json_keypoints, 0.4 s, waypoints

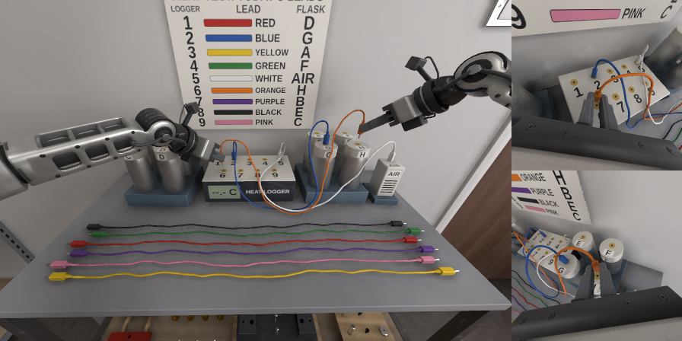R 611 -320 1025, 64 42 -64, 55 -84 0, 11. L 640 83 930, 62 -46 -64, -60 -80 0, 11. Base. Head -3 31. Camera 130 -4 1193, 85 -4 -52, -4 -100 0
{"right": {"points": [534.3, -370.1, 1101.9, 602.5, -306.7, 1024.7, 619.5, -332.5, 1024.6]}, "left": {"points": [566.7, 137.9, 1007.5, 631.2, 70.7, 930.2, 649.7, 95.5, 930.3]}, "base": [0.0, 0.0, 0.000], "head": [-0.044, 0.550]}

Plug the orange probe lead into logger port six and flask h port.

{"right": {"points": [528.5, -367.0, 1096.5, 599.7, -308.2, 1019.1, 610.6, -324.9, 1019.1]}, "left": {"points": [559.4, 133.3, 1003.4, 627.2, 70.6, 926.0, 639.1, 86.7, 926.1]}, "base": [-0.1, 0.0, 0.000], "head": [-0.042, 0.551]}
